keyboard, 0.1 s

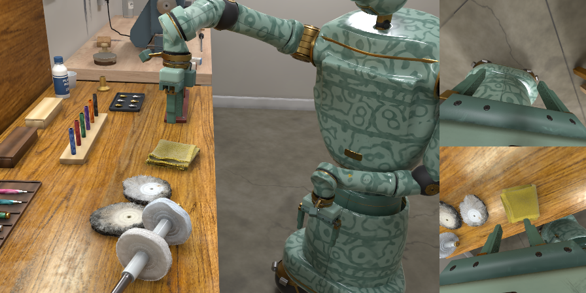R -89 406 970, -2 100 -7, 20 7 98, 46. L 350 847 1100, 0 100 0, -73 0 69, 110. Camera 1343, 2 45 89, 100 -5 0

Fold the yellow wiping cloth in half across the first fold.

R> r2 w1
